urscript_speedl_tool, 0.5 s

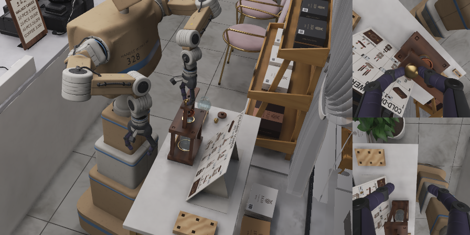R -80 1102 1059, 0 100 0, -94 0 33, 59, tips 0 -39 146, 0 37 147. L 105 1107 1374, -1 100 -1, -46 0 89, 18, tips 0 18 144, 0 -17 145. Base. Camera 1483, 3 66 75, 100 -5 0

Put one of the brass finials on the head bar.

speedl(in_tool([0.000, 0.000, 0.000, 0.00, 0.00, 0.00]), a=5) # right
rq_move(135) # right
set_thumb([0.000, 0.000, 0.000]) # right
set_index([0.000, 0.000, 0.000]) # right
speedl(in_tool([0.000, 0.001, 0.000, 0.00, 0.00, 1.65]), a=5) # left
rq_move(248) # left
set_thumb([0.000, 0.000, 0.000]) # left
set_index([0.000, 0.000, 0.000]) # left
set_base([0.000, 0.000, 0.000])
